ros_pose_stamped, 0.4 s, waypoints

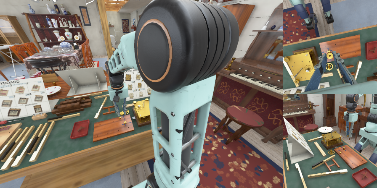R 430 64 172, 0 1 -100, 0 100 1, 25. Base. Camera 2 102 603, 76 -30 -58, -37 -93 0
pose: {position: {x: 0.4304, y: 0.0644, z: 0.1723}, orientation: {x: 0.000, y: 1.000, z: 0.003, w: 0.001}}
gripper: {position: 0.0247}
base: {forward: 0.0000, left: 0.0000, turn_left: 0.000}

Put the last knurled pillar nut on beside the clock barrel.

pose: {position: {x: 0.4237, y: -0.0448, z: 0.1747}, orientation: {x: 0.000, y: 1.000, z: 0.000, w: 0.000}}
gripper: {position: 0.0143}
base: {forward: -0.0002, left: 0.0000, turn_left: 0.000}
